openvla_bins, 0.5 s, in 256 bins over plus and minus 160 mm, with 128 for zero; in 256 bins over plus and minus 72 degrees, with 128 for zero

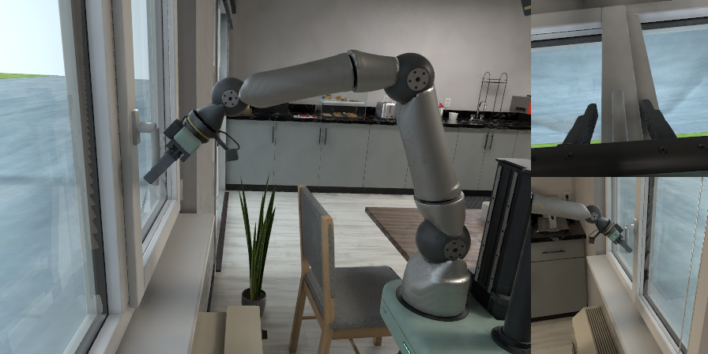R -231 -10 814, -72 67 15, 6 27 -96, 58. Camera 1447, 4 -96 -27

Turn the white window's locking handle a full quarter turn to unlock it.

128 128 128 128 128 128 1
